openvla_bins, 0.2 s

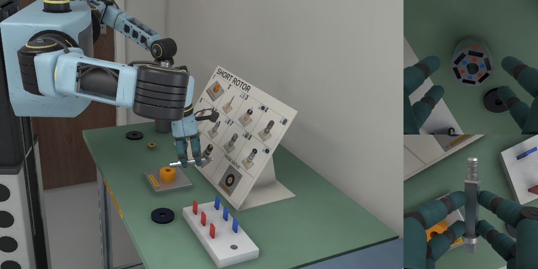R -27 66 1189, 17 89 41, -1 42 -91, 9, tips 19 -11 130, 19 14 130, -19 13 131, -19 -12 130. L -138 -85 1587, -6 90 42, 8 43 -90, 62, tips 19 39 131, 19 -39 131, -19 -39 131, -19 39 131. Base. Camera 677, 5 -91 -42

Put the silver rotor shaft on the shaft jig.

125 122 135 136 101 109 0 128 128 128 128 128 128 128 128 128 128 128 128 128 128 128 128 128 128 142 128 128 128 128 128 128 128 128 128 128 128 128 128 128 128
